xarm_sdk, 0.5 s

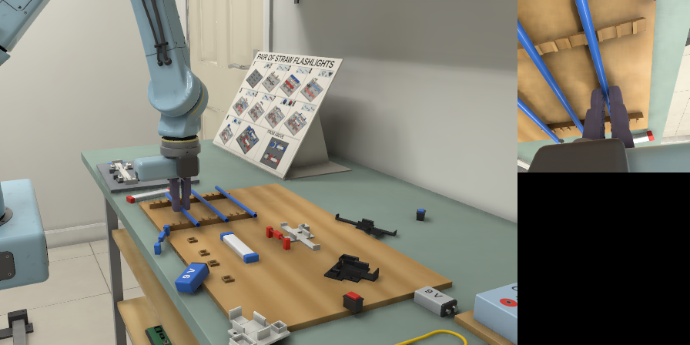R 415 -32 32, 0 0 -100, -100 -1 0, 6. Base. Camera 154 -877 333, 42 87 -27, 90 -44 0
arm.set_servo_cartesian([415.5, -32.4, 32.3, -179.9, -0.1, -89.6])
arm.set_gripper_position(75)
base.move(0.0, 0.0, 0.0)

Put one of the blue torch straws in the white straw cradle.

arm.set_servo_cartesian([414.4, -24.7, 48.4, -179.9, -0.1, -89.7])
arm.set_gripper_position(3)
